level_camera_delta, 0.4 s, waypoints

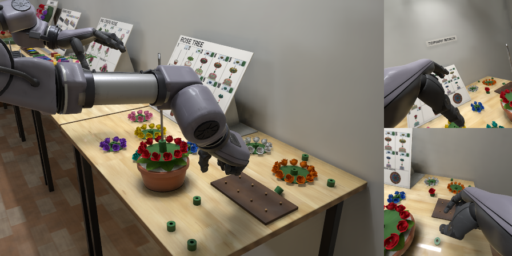R 48 373 670, -26 88 41, 89 6 44, 16, tips 15 25 124, 22 68 125, 5 44 74, -11 40 66, -27 38 60. L -240 211 970, 65 75 -15, -74 56 -37, 96, tips 15 12 123, 26 -105 124, 5 -106 125, -16 -106 122, -40 -102 103. Base. Camera 468, 0 39 92, 100 0 0

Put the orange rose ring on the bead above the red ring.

R511519500489500491501t500500500i500500500m500500500r500500500l500500500 L500500500500500500500t500500500i500500500m500500500 B500500500
